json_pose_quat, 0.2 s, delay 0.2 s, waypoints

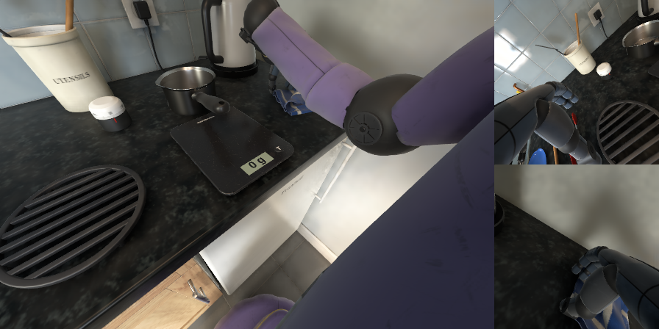R 536 -460 17, 12 -7 -99, -18 -98 5, 46, tips 17 10 106, 26 72 106, 7 72 106. L 456 104 183, 0 0 -100, -100 0 0, 83, tips 17 11 104, 26 -92 107, 7 -92 107. Head -40 48. Camera 205 -51 248, 51 -43 -74, -64 -77 0
{"right": {"position": [0.536, -0.460, 0.017], "rotation": [0.032, 0.994, -0.088, 0.062], "gripper": 0.046, "thumb": [0.017, 0.010, 0.106], "index": [0.026, 0.072, 0.106], "middle": [0.007, 0.072, 0.106]}, "left": {"position": [0.456, 0.104, 0.183], "rotation": [0.000, 0.707, -0.707, -0.001], "gripper": 0.083, "thumb": [0.017, 0.011, 0.104], "index": [0.026, -0.092, 0.107], "middle": [0.007, -0.092, 0.107]}, "head": [-0.697, 0.836]}

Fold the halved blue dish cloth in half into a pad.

{"right": {"position": [0.536, -0.461, 0.027], "rotation": [0.031, 0.994, -0.089, 0.061], "gripper": 0.070, "thumb": [0.017, -0.005, 0.105], "index": [0.026, 0.079, 0.106], "middle": [0.007, 0.080, 0.107]}, "left": {"position": [0.456, 0.104, 0.184]}}
